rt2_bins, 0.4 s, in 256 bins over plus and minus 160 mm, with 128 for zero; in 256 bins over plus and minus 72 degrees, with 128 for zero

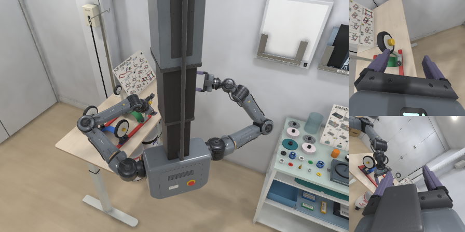R 330 -193 1421, 50 87 2, 38 -24 89, 82. L 534 15 1105, 61 -42 -67, -79 -43 -44, 88. Base. Camera -821 249 2228, 72 -21 -66, -29 -96 -1

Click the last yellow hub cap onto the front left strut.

0 128 128 128 128 128 128 33 186 147 133 102 157 139 17 128 128 128
